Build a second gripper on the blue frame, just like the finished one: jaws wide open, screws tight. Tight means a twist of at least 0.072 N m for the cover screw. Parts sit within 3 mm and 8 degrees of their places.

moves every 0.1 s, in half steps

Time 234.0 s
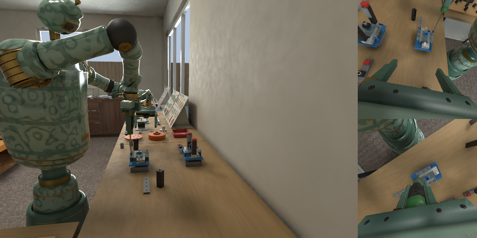C512 R449565484493600502524499597029e460475420 L457576543508571430401500489100e388523609

R500500500499614501500
R500500500499608499500
R497500500499602499500e468442538
R499500501497572500500e465444544
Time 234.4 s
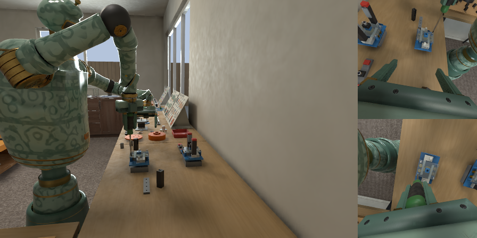C512 R448565484497600506585500552029e455464424 L457576543508571430401500489100e388523609

R500498500499530499500
R501498499499506499500
hold
hold
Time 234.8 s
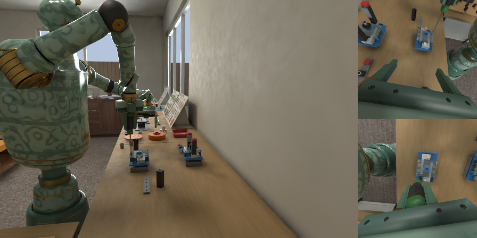C512 R449565484497600506589500546029e452460427 L457576543508571430401500489100e388523609

R500494500500482500500
R500488500500456500500
R499486499500426500500
R499488499500400500500
